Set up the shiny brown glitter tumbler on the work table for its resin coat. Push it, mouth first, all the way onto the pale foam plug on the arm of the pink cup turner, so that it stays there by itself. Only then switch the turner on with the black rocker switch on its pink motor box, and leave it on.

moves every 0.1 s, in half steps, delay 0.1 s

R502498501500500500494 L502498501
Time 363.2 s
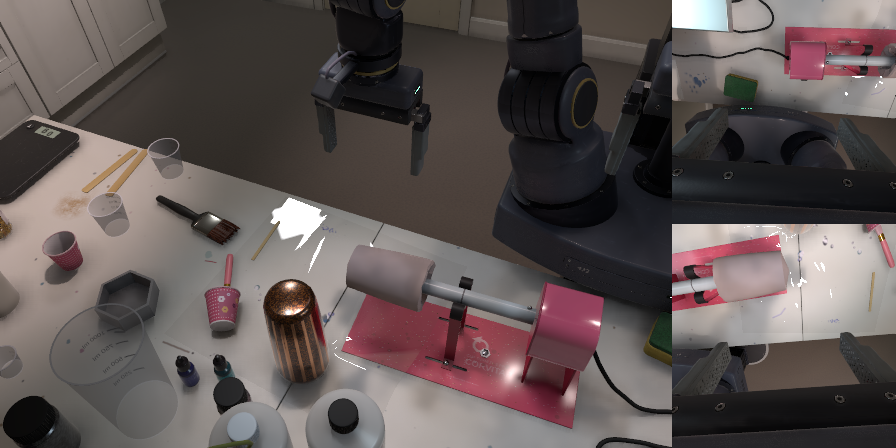C548 R505619388500600500410500544110e555545446 L578600351500600500410500544110e656542362

R498504499496498499500
R491512496490494500500
R478522492480488501504
R468530490473482501500
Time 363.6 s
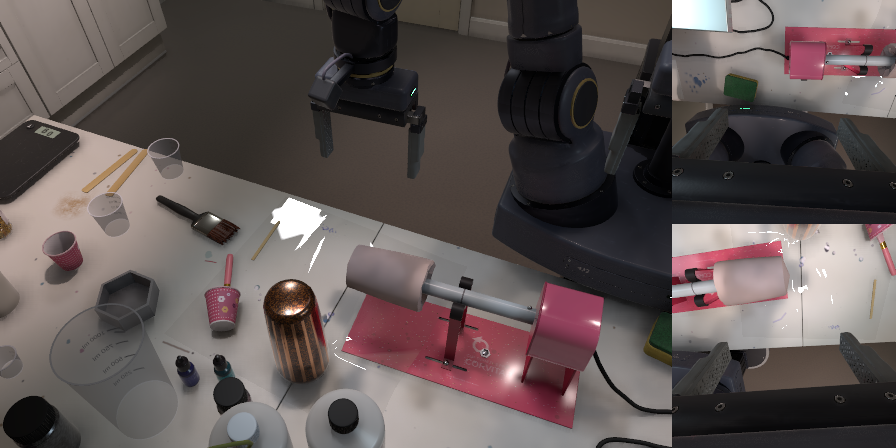C548 R502622387501600492408504539104e555545446 L578599351500600500410500544110e655542362

R464534489470480501500
R462536488467478502500
R462538488466480501500
R462538488466480501500
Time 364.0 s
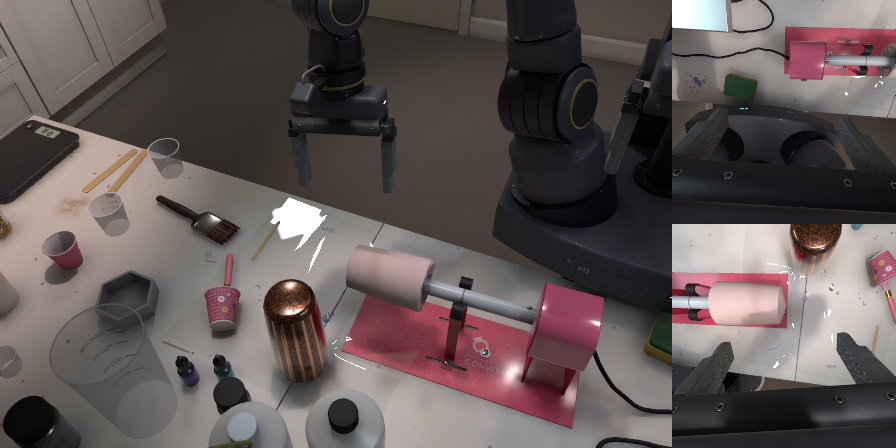C548 R494630384504595469403511523104e552545443 L578599351500600500410500544110e655542362

R462534488468480500500
R462530488470478501500
R464530489469478503500
R468530490467480502500 L504500501
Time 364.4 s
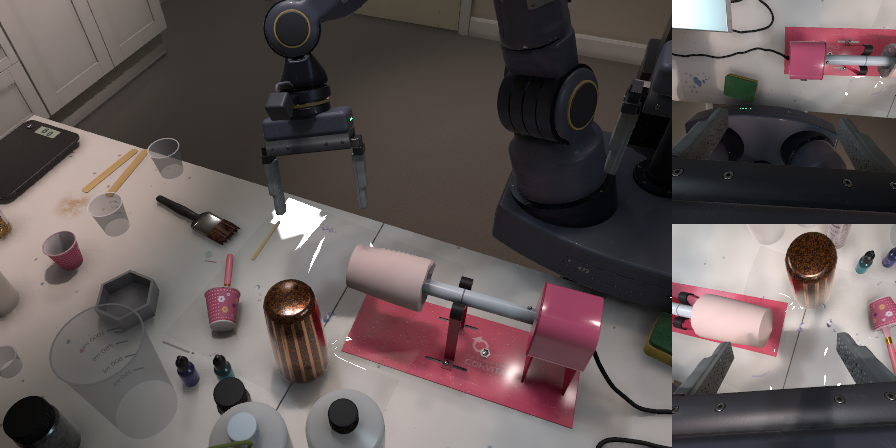C548 R485638382510586449401514504104e542546433 L578599351500600500410500544110e655542362

R472526488466480501500
R473524486466480501500
R476524486467480502500
R480522486467480502500
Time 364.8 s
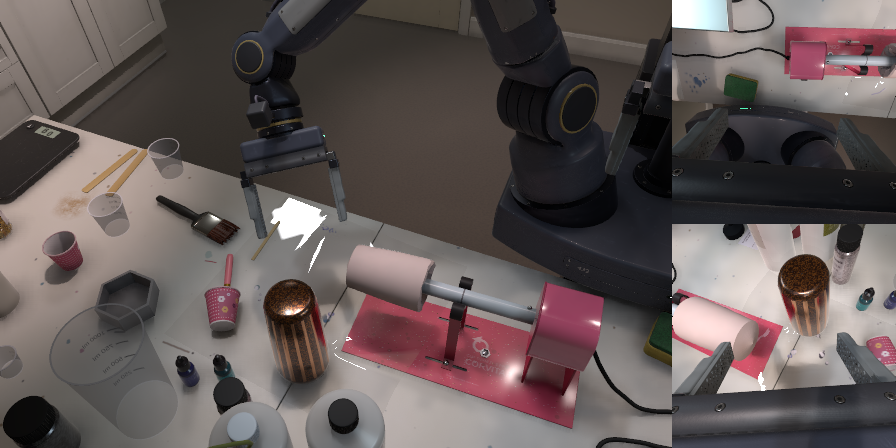C548 R479644379519571432402513486104e527552425 L578600351500600500410500544110e656542362

R480522486466480501500
R477522487467480499500
R476522486468480500500
R474524485468480500500
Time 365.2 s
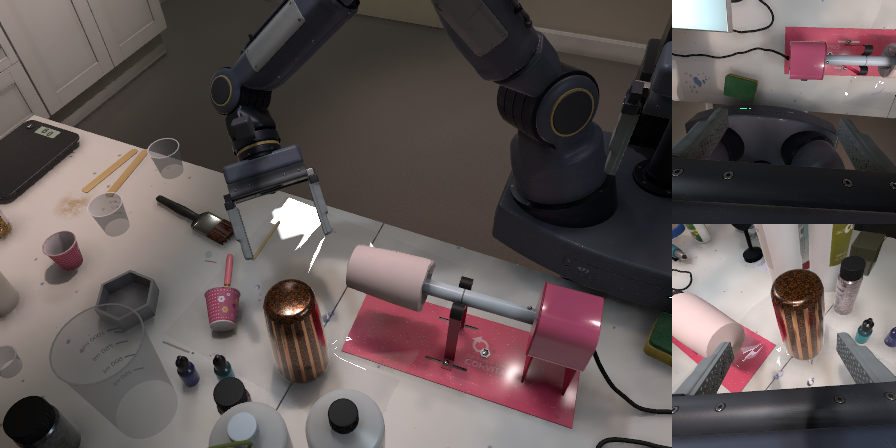C548 R473649376531553421405508469104e512564421 L578600351500600500410500544110e656542362

R475522487471482500500
R478518490477486499500
R484514491481490499500
R489508495486494500500
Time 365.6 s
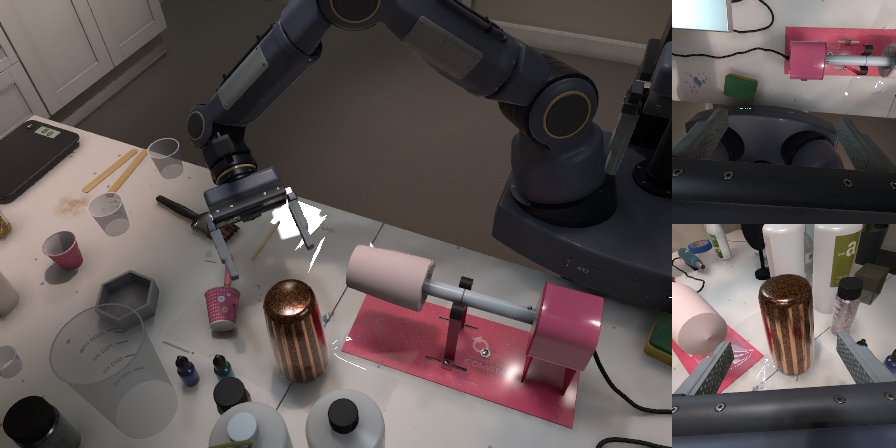C548 R468654373540537417410502457104e500577420 L578600351500600500410500544110e656542362

R494504498
R499500502497500501500
R503498499
hold
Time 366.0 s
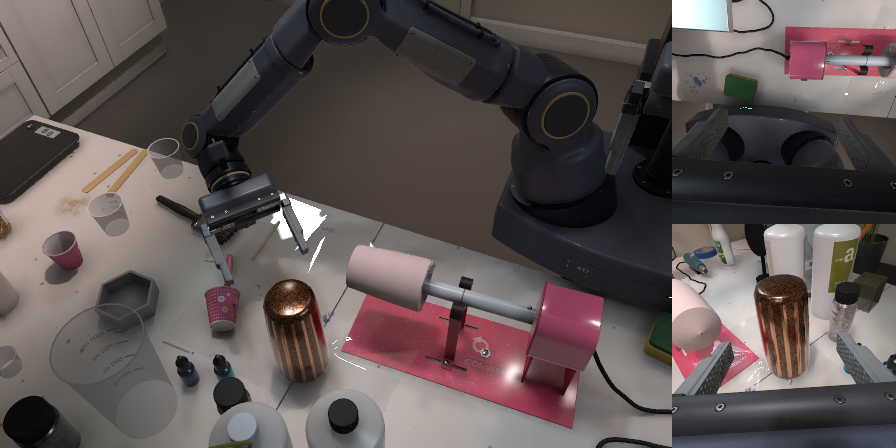C548 R467655373541534416410500456104e499580420 L578600351500600500410500544110e656542362

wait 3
R504496501
hold
R502496501
hold
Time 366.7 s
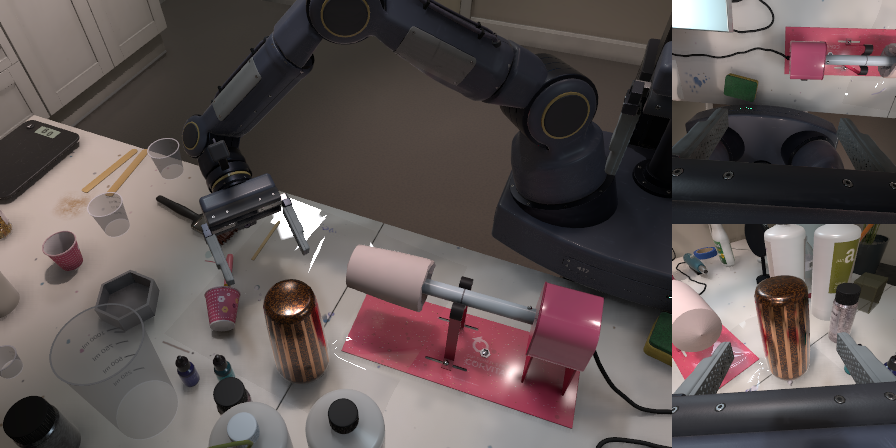C548 R467654373541534416410500456104e499579420 L578600351500600500410500544110e656542362

hold
R510506485
R520514468
R526520452
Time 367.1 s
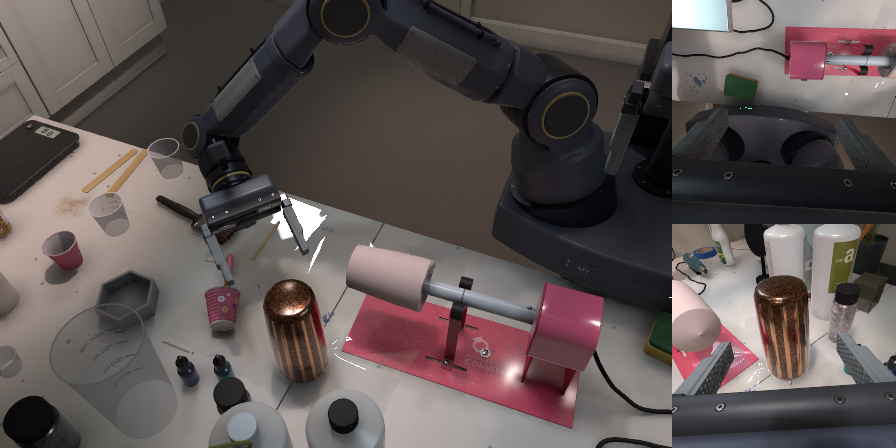C548 R468655371541534416410500456104e499579419 L578600351500600500410500544110e656542362

R528520449
R531522444
R533522442
R529518452
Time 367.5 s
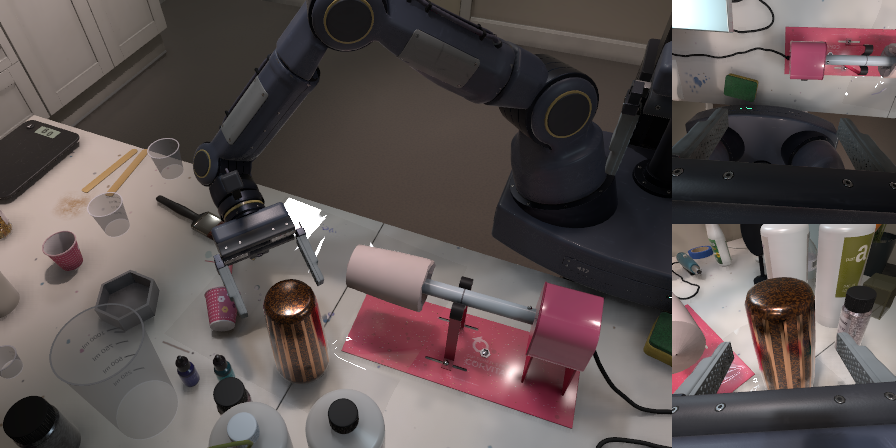C548 R474661359542534416410500456104e499580414 L578600351500600500410500544110e656542362

R523514463500500500490
R514508476
R511504484
hold
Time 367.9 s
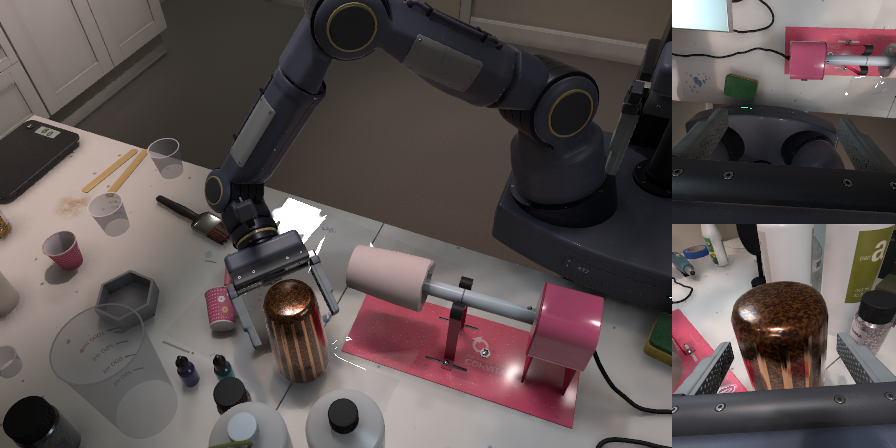C548 R478664351542534416410500456102e499581412 L578600351500600500410500544110e656542362

hold
hold
R502498501500500500460
R502498501500500500460
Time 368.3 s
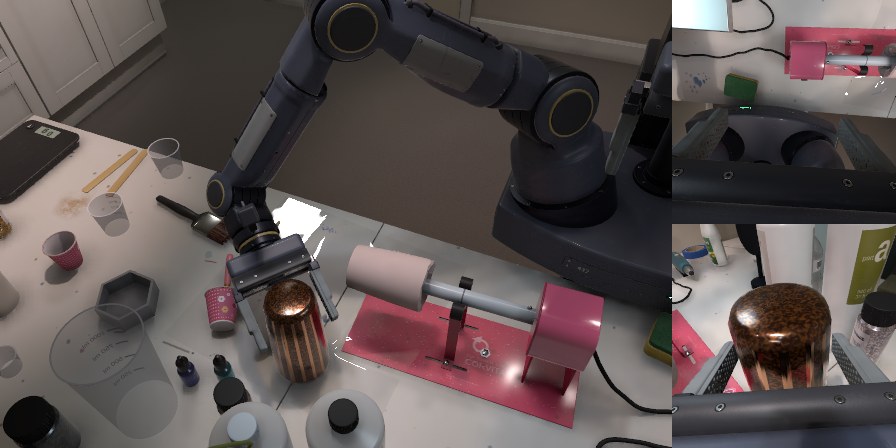C548 R478664351542534416410500456088e499581412 L578600351500600500410500544110e656542362

R502498501500500500460
R502498501500500500490
R503498499500500500490
R503498499500500500490
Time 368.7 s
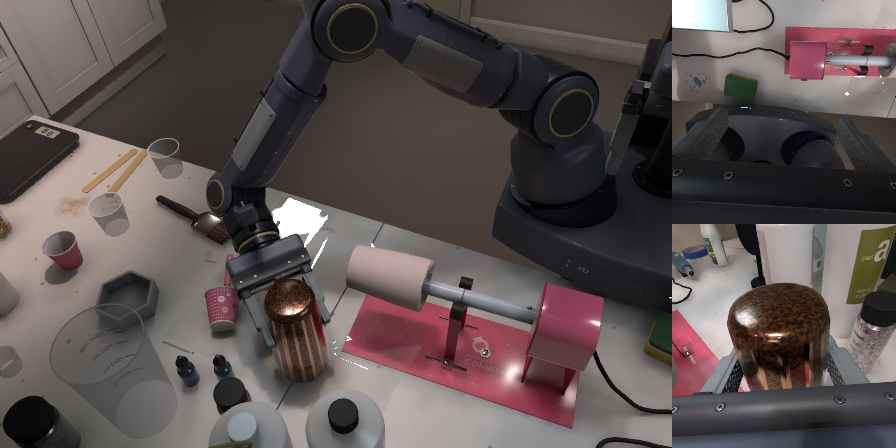C548 R478664351542534416410500456071e499581411 L578600351500600500410500544110e656542362

hold
hold
hold
hold
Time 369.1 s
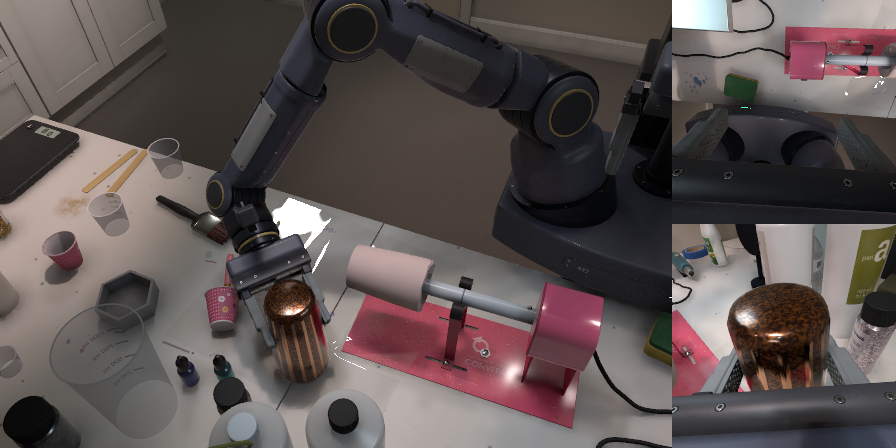C548 R478664351542534416410500456071e499581411 L578600351500600500410500544110e656542362

R502494501
R502490501
R502486501
R503482499
R503480499
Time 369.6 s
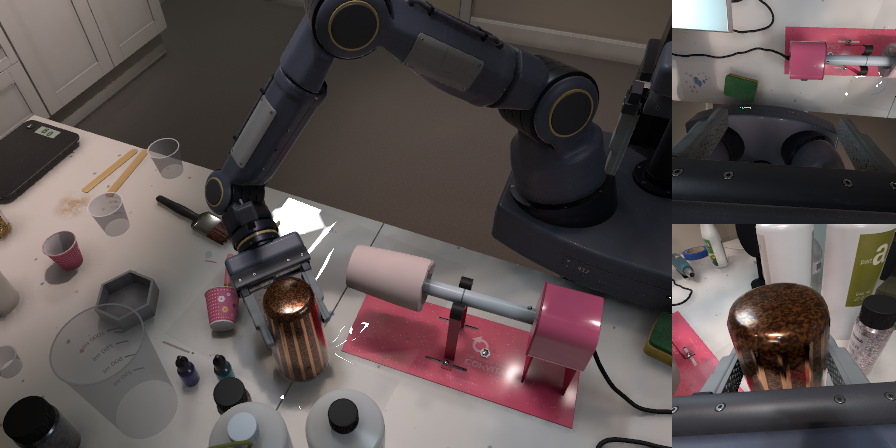C548 R478662351542534416410500456071e500579412 L578600351500600500410500544110e656542362

R503480499
R502480501
R503478502
R503478502
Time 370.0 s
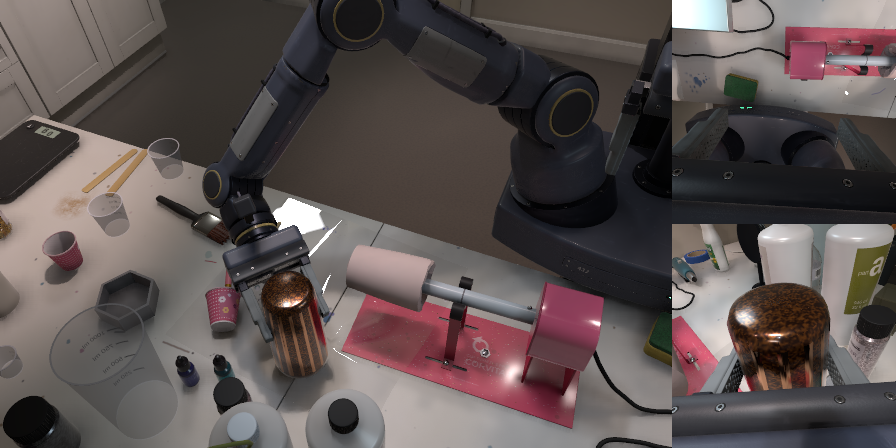C548 R478658351542534416410500456071e501577413 L578600351500600500410500544110e656542362

R503476499
R502474501
R502472501
R502472501
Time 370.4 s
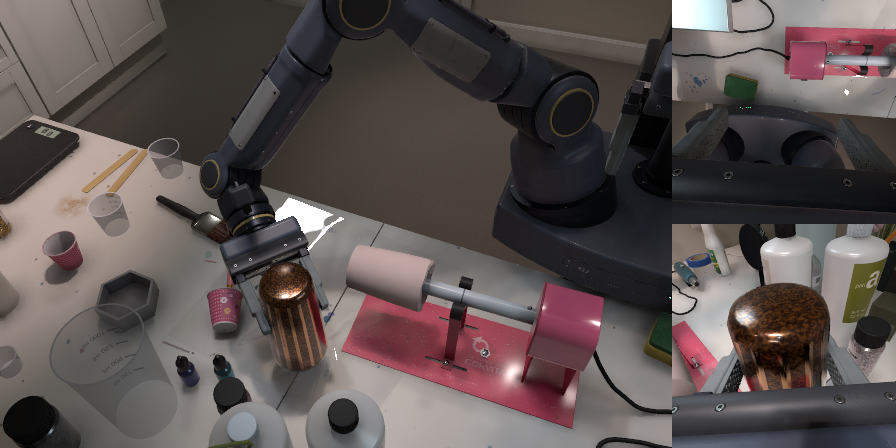C548 R478653351542534416410500456071e503574413 L578600351500600500410500544110e656542362

R503474499
R503484499
R502492501
hold
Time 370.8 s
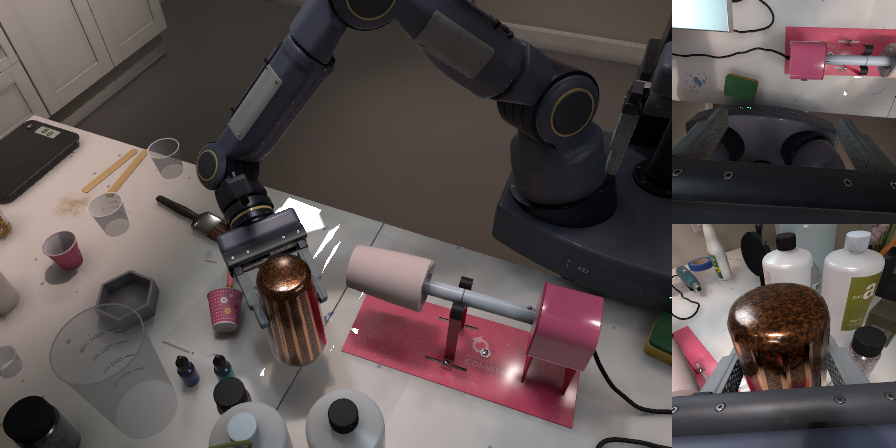C548 R478650350542534416410500456071e504572414 L578600351500600500410500544110e656542362

hold
hold
hold
R498496506500504493500
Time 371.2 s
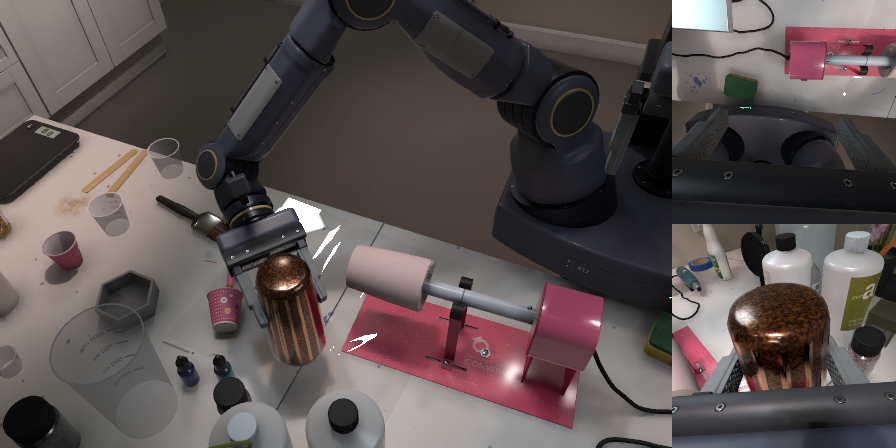C548 R478650351542534416410500456071e504572414 L578600351500600500410500544110e656542362

R491496513501508484500
R485496519504514476500
R482496522506516470500e493510500
R483496525504518469500
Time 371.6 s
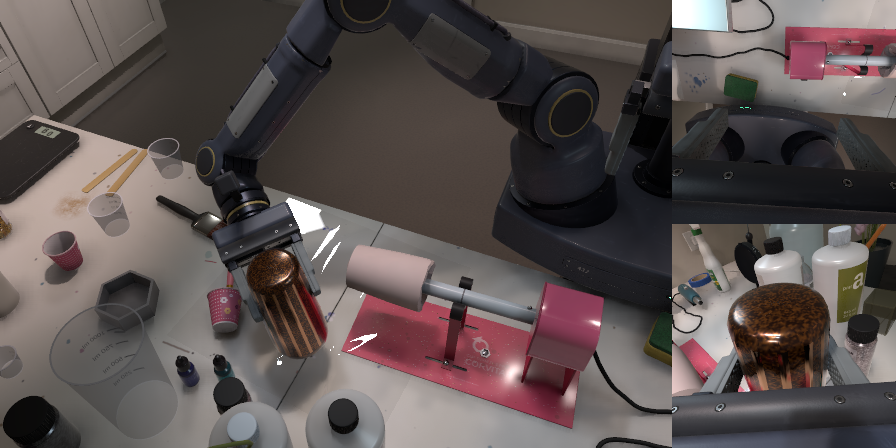C548 R475650354539530413408517464071e503574415 L578600351500600500410500544110e656542362

R481498524504518469500
R481498524506518467500
R481498524506518467500
R480500525506518467500
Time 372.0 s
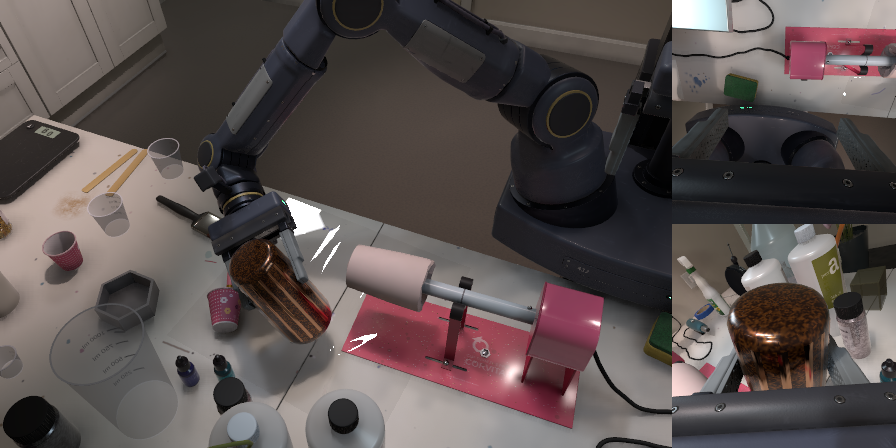C548 R470650359534524409411540478071e501576417 L578600351500600500410500544110e656542362

R480502525506518467500
R480500525504518469500
R480498525504518469500
R479496527506518467500
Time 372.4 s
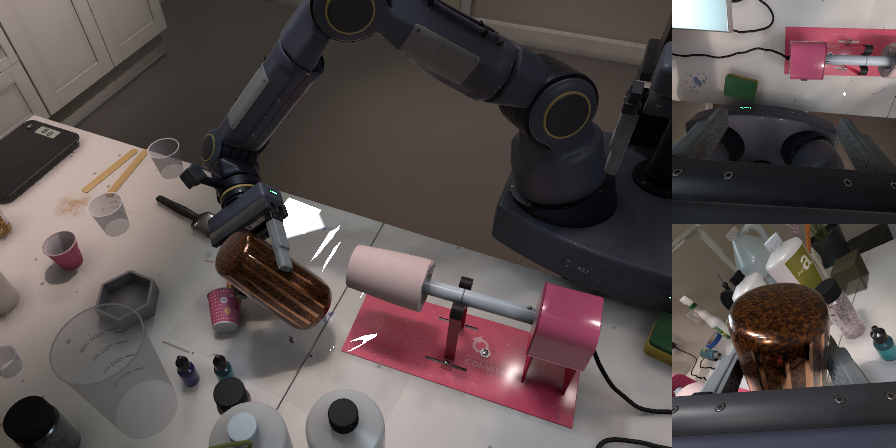C548 R465651364526520406422562492071e500578419 L578600351500600500410500544110e656542362

R479496527504516466500
R479496527503516468500
R479498527504516469500
R482498526506518467500
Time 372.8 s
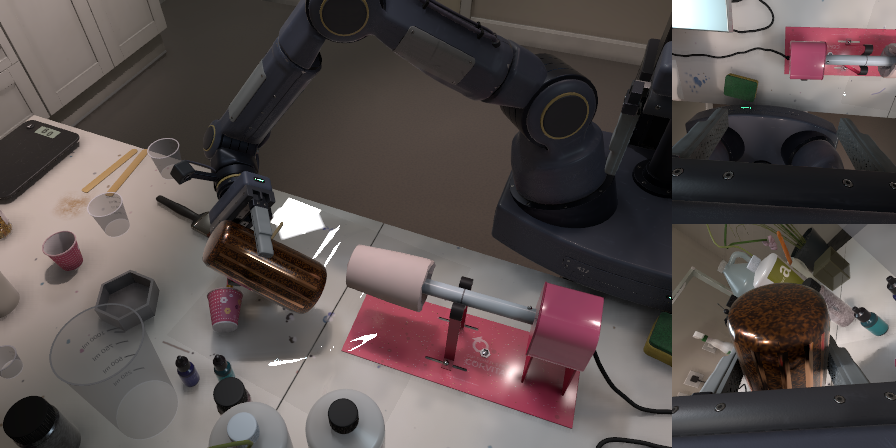C548 R460651370519518404439579503071e499580422 L578600351500600500410500544110e656542362

R485500526504518466500
R490502525503516468500
R495504525506516467500
R501506523506516467500
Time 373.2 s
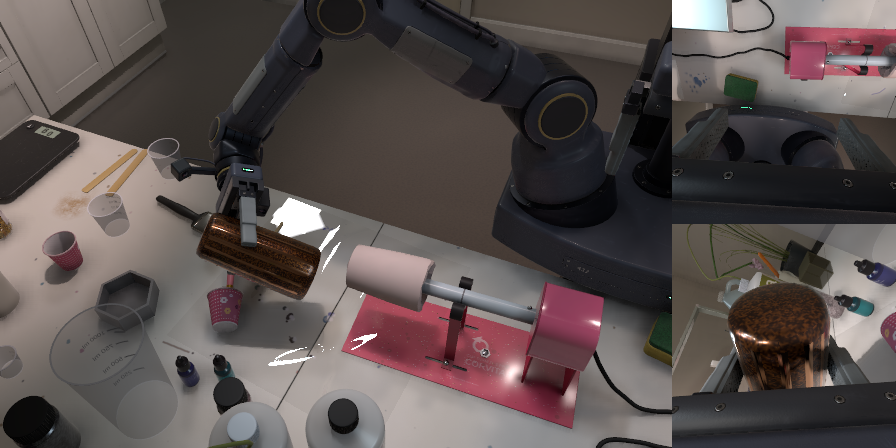C548 R457652376511518402462592512071e499580424 L578600351500600500410500544110e656542362

R508506520506516467500
R515512520506518467500
R522514518506518467500
R529516515507516468500
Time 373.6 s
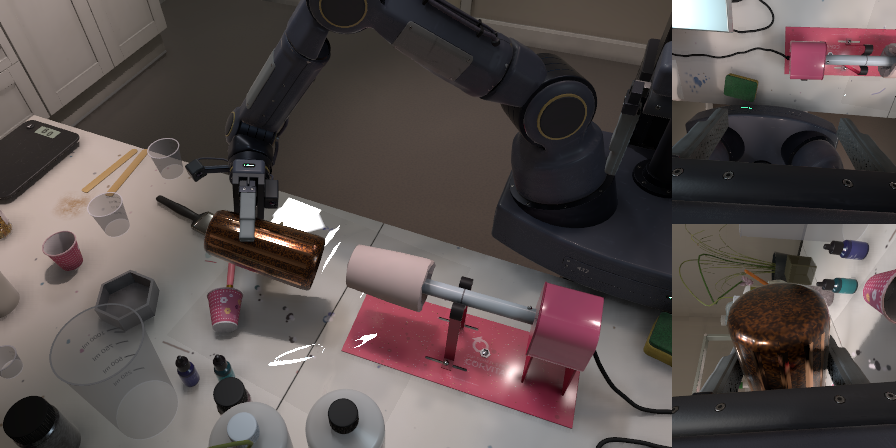C548 R460655380503520402488597519071e500578425 L578600351500600500410500544110e656542362

R535518512507516468500
R539516507505514475500e509488494
R535510505504508483500
R522504500501504491500
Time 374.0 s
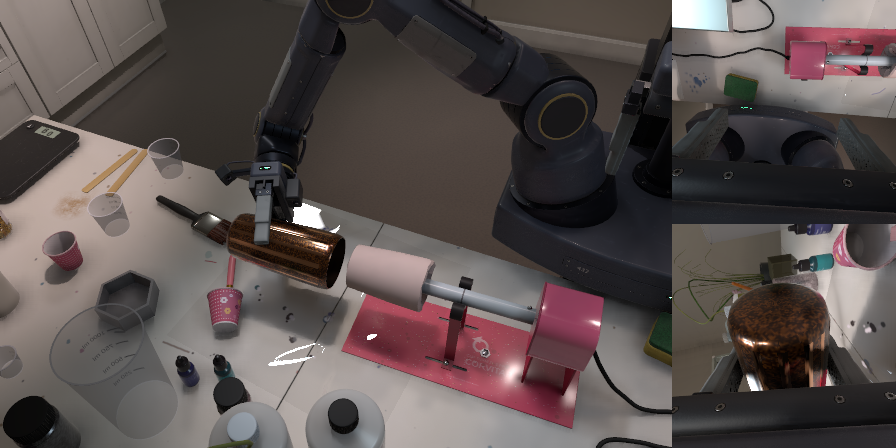C548 R467659381497524403508597524071e502575424 L578600351500600500410500544110e656542362

hold
hold
hold
R509494501500498500500
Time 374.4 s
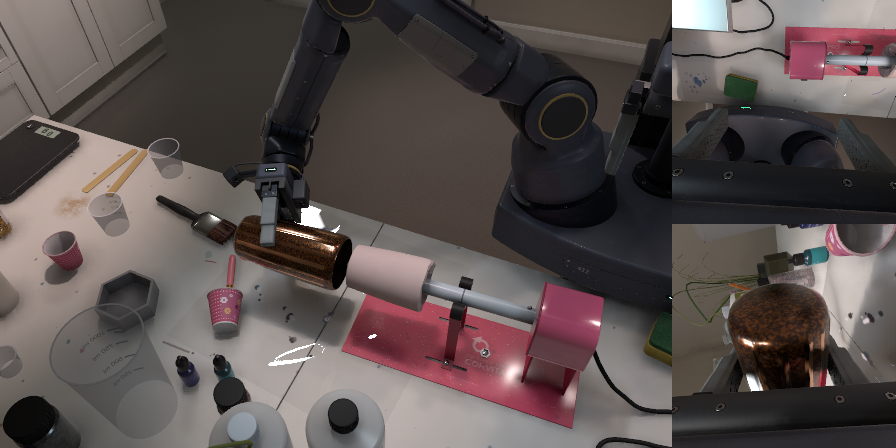C548 R468659381497524403510597524071e502575424 L578600351500600500410500544110e656542362

R516494499
R523494494
R528496490
R536496486
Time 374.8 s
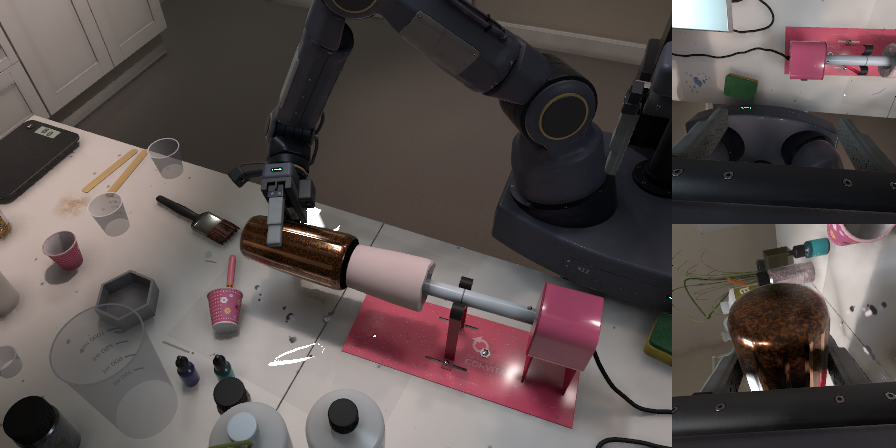C548 R472659380497524403510597524071e503573424 L578600351500600500410500544110e656542362

R547496481
R554496479
R559496478
R559498478
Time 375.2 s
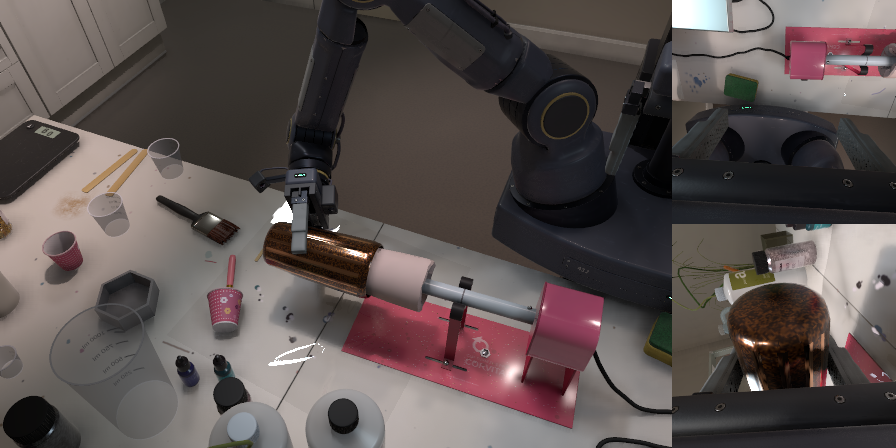C548 R482658375497524403510597524071e506569424 L578600351500600500410500544110e656542362

R554496479
R544498482
R539498486
R531498490
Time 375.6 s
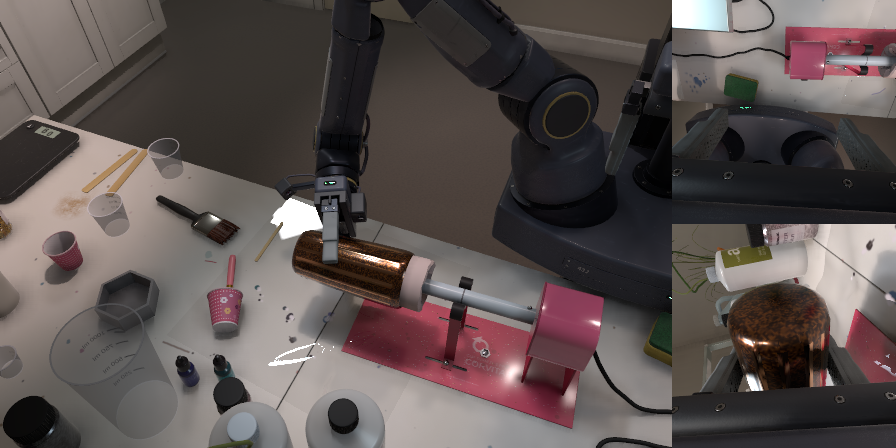C548 R492659371497524403510597524071e508567423 L578600351500600500410500544110e656542362

R522496493
R516496494
R514498497
R511498498
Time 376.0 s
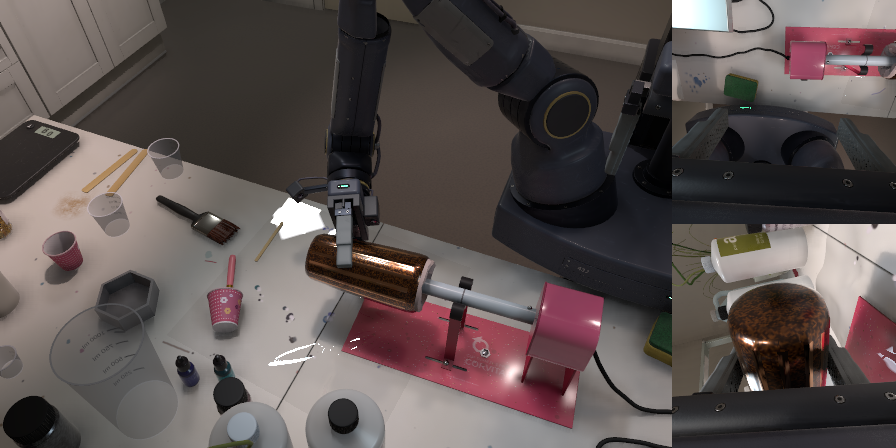C548 R495659370497524403510597524071e509567423 L578600351500600500410500544110e656542362

R511498498
hold
hold
R503498499
R497498501
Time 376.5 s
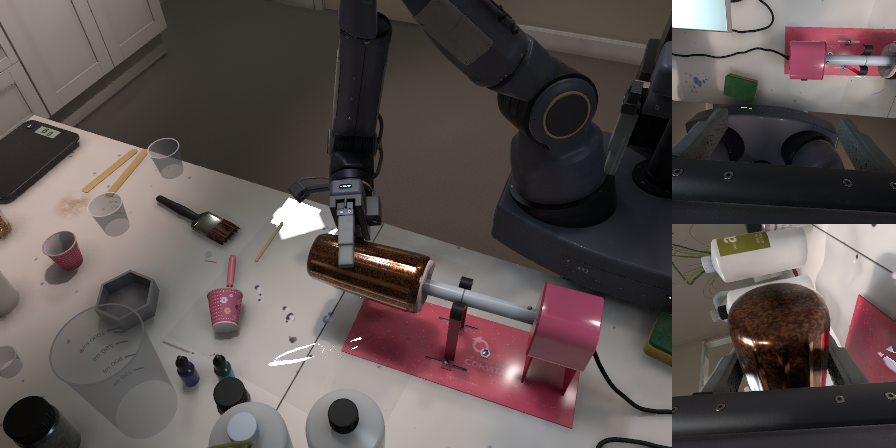C548 R496659370497524403510597524071e509567423 L578600351500600500410500544110e656542362

L502498501
hold
hold
L502500501
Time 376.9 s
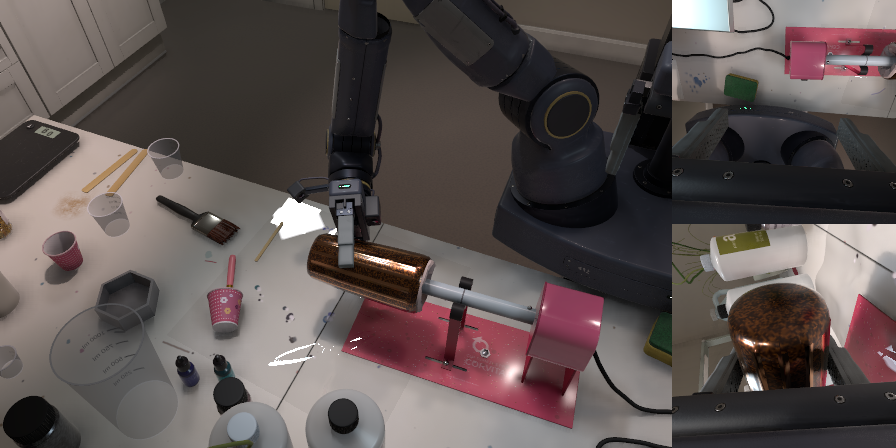C548 R496659370498525403510597524071e509567423 L578599351500600500410500544110e655542362

hold
hold
R502498501500500500500
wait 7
R502498501500500500533
hold
hold
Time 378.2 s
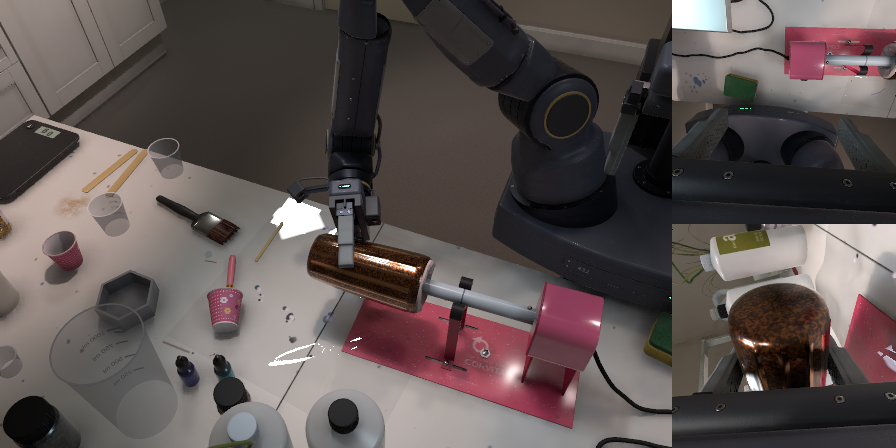C548 R496659370498525403510597524071e509567423 L578600351500600500410500544110e655542362

hold
hold
R504498501
hold
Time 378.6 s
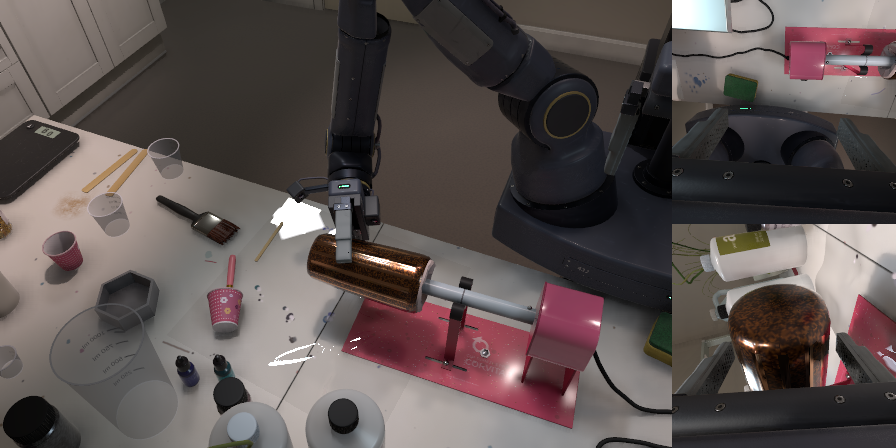C548 R496659370498525403510597524104e509567423 L578600351500600500410500544110e655542362

hold
R502496504
R501492523
R501486544
R506480569
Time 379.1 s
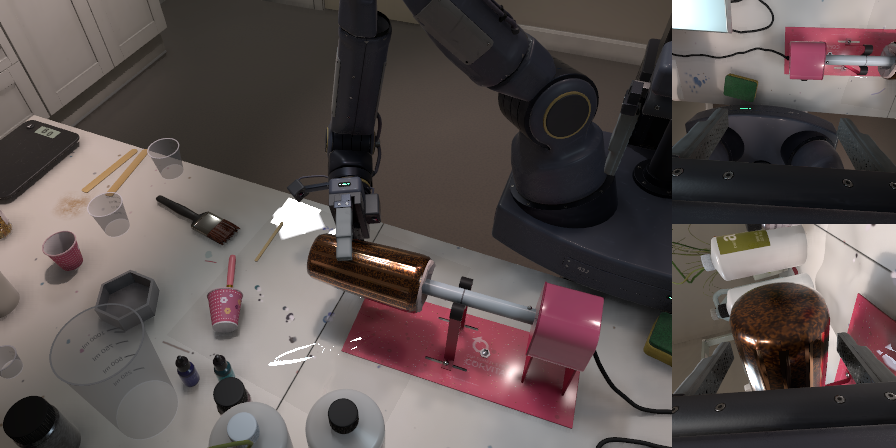C548 R496658373498525403510596524104e510566425 L578600351500600500410500544110e655542362

R516476586501498503500
R539478585501490503500
R561482566502480504460
R580492531504472505460
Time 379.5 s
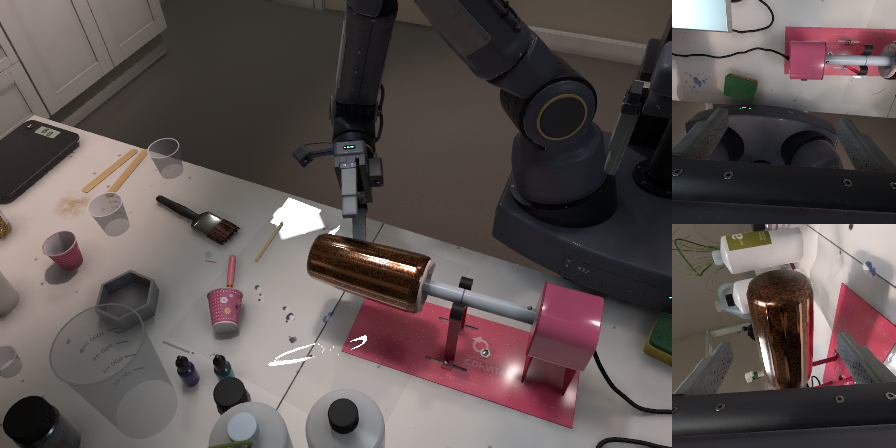C548 R501654390502525403507596525104e513563431 L578600351500600500410500544110e656542362

R595500503505466506460
R602506483505464506500
R603508471505464506500
R599510466505464506460
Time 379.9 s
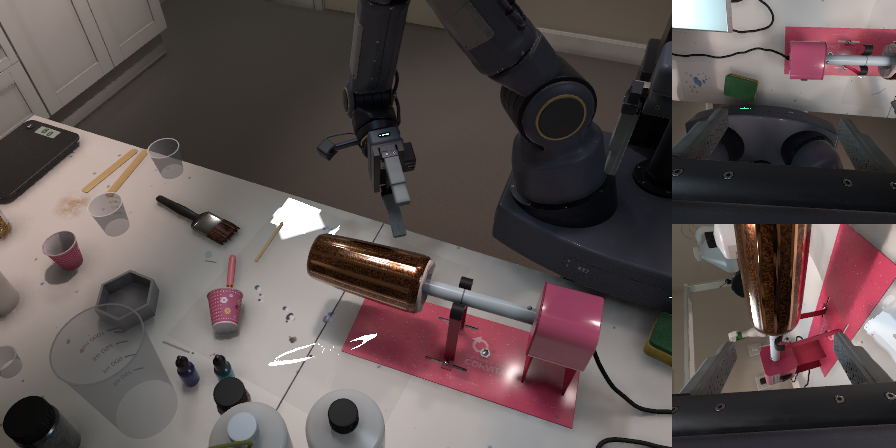C548 R520654390523529407497596529083e516560430 L578600351500600500410500544110e655542362

R598512463505464506460
R594510465505464506460
R593508467505464506460
R590506468505464506460
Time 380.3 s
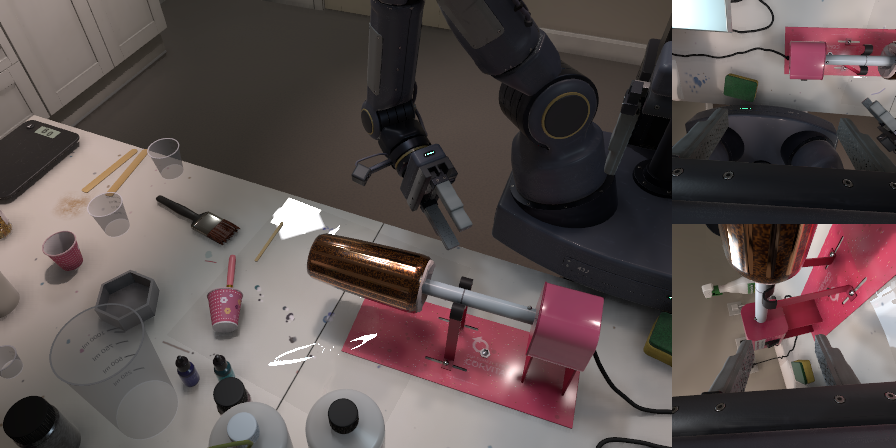C548 R541656382545534418485594531046e518558426 L578600351500600500410500544110e655542362

R589506466505466506461
R588508461505466506500
R583510457505468506500
R574510459505474503500
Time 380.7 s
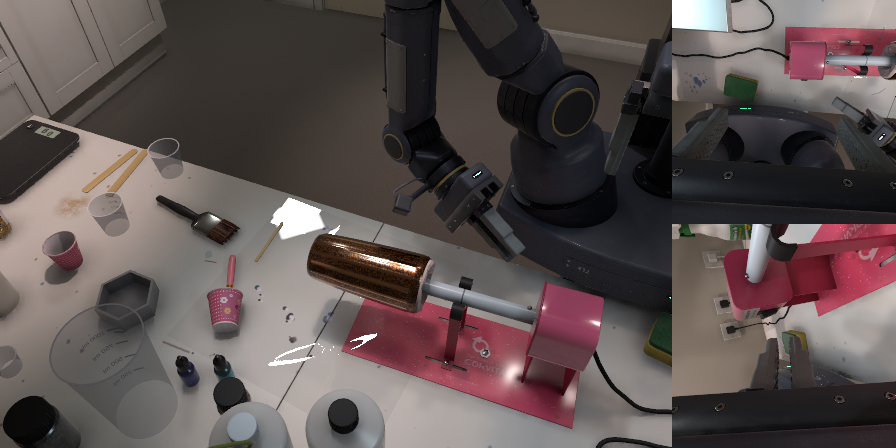C548 R559658374563540433473592529000e519557419 L578600351500600500410500544110e655542362

R557506464503482502500
R538502470501488503500
R523500477
R512500486500498500500
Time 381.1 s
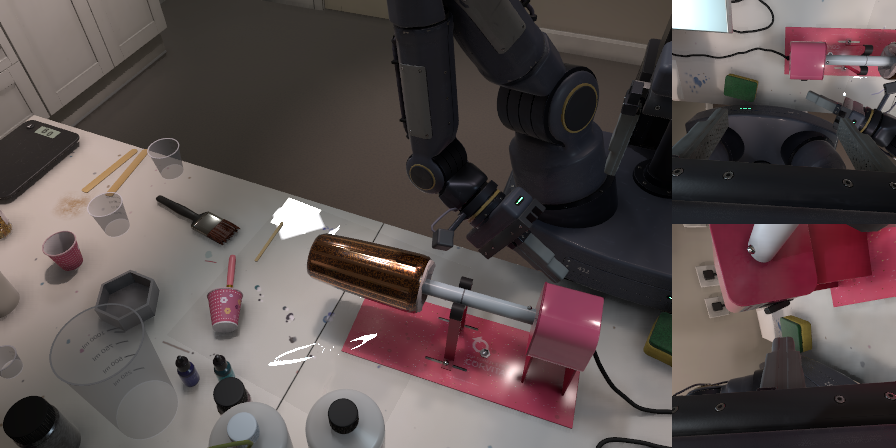C548 R570660366570542442467591526000e518559413 L578600351500600500410500544110e655542362

hold
R502498501
hold
hold
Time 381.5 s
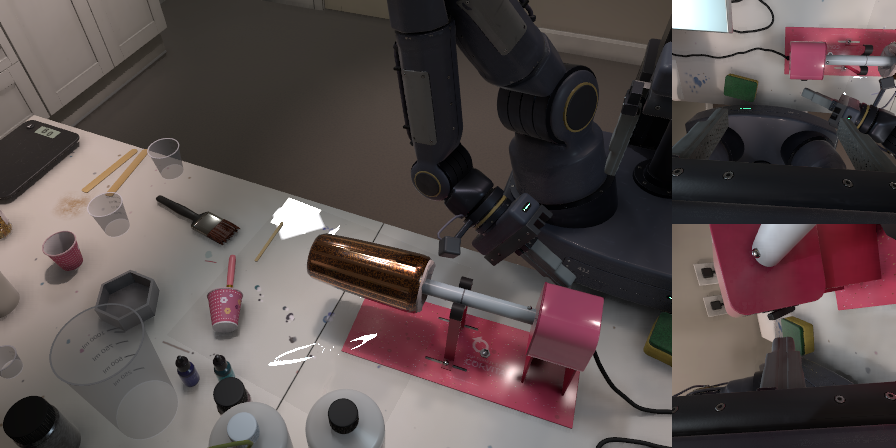C548 R571660365570542443467591527000e518559412 L578600351500600500410500544110e655542362

hold
R497498493
R491496484
R492498480
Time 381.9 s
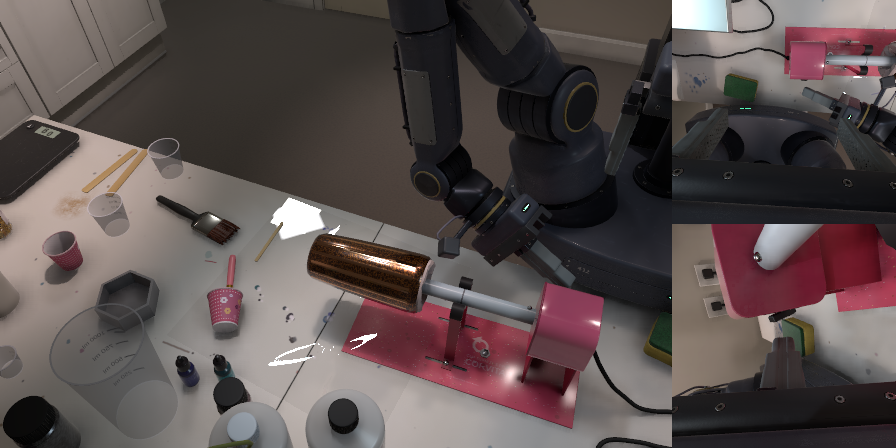C548 R570660363570542443467591527000e519559412 L578600351500600500410500544110e655542362

R494498484
R496498488
R495498489
R497500491
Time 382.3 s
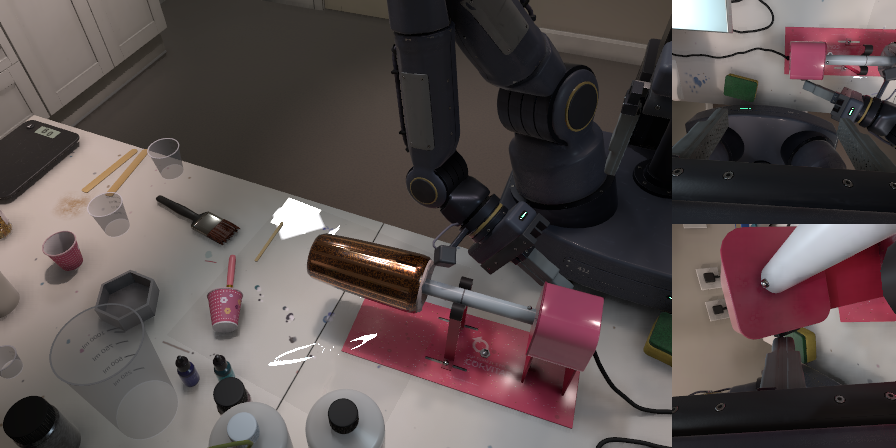C548 R568659360570542443467591526000e519559411 L578600351500600500410500544110e655542362

R500500493
R497500493
R498500496
R501500503
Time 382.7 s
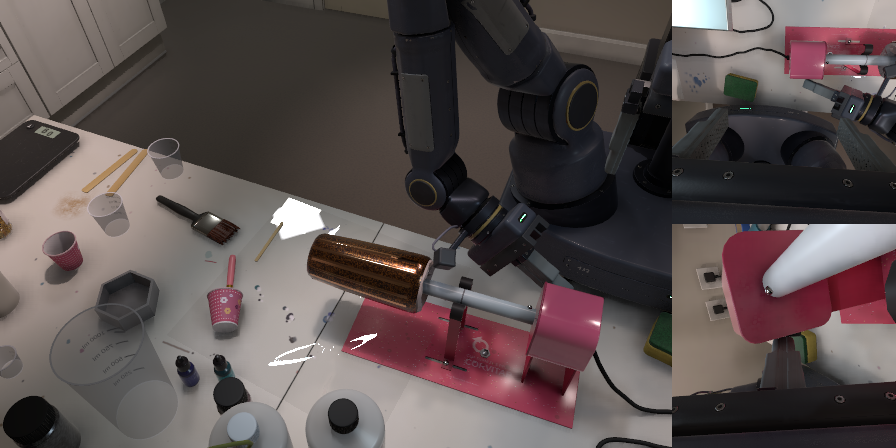C548 R569659360571542443467591526000e519559411 L578600351500600500410500544110e655542362

R505500513
R509496536
R508490552500502500540
R496482555500502500540
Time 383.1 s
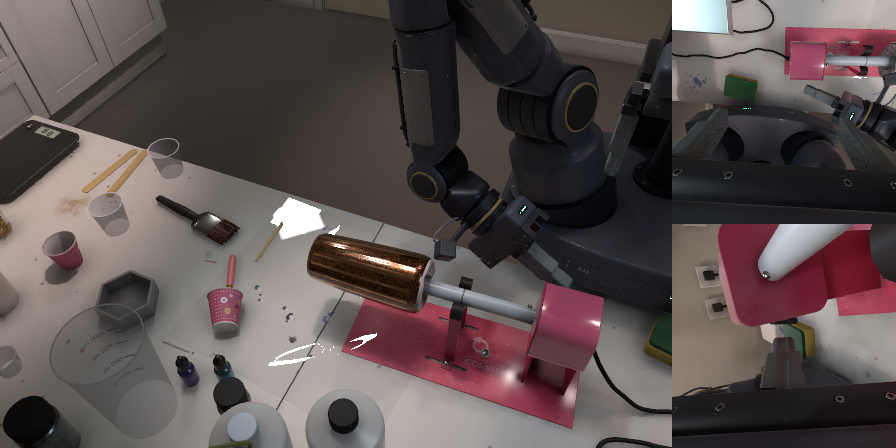C548 R569659367570542442467591527000e520557415 L578600351500600500410500544110e655542362

R483478549500500500540
R479480537500498500540
R484486523500498500540
R492492512500500500540
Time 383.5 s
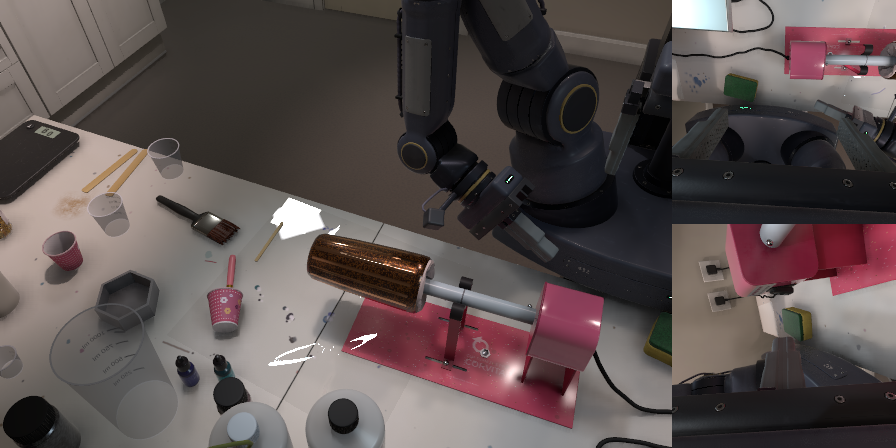C548 R565655375570542442467591527000e525553422 L578600351500600500410500544110e655542362

R498498503500500500540
R502500501500500500540
R502498501500500500540
R502498501500500500540
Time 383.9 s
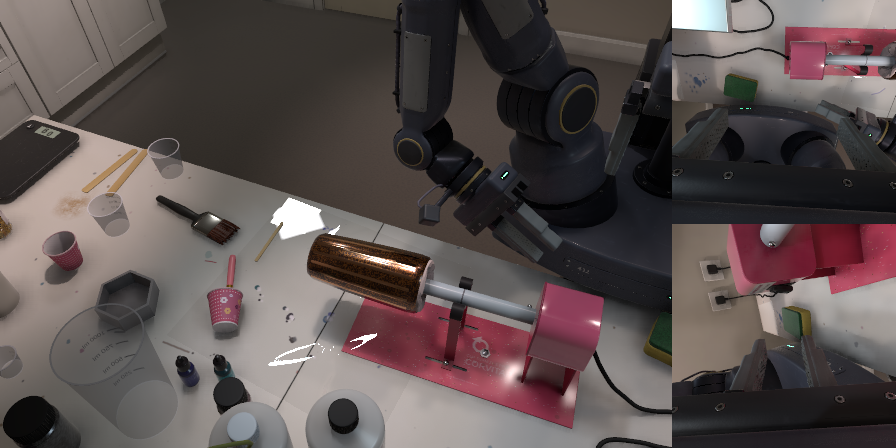C548 R565655375570542442468591527049e526553423 L578600351500600500410500544110e655542362

R502500501499500502540
R502500501500500500540
R502498501502500501532
hold
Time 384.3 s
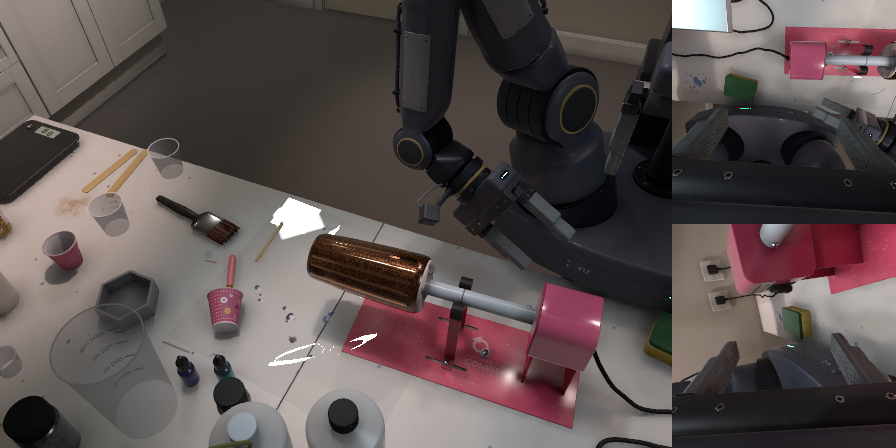C548 R565655375570542442467591527107e526553423 L578600351500600500410500544110e655542362

hold
hold
hold
hold
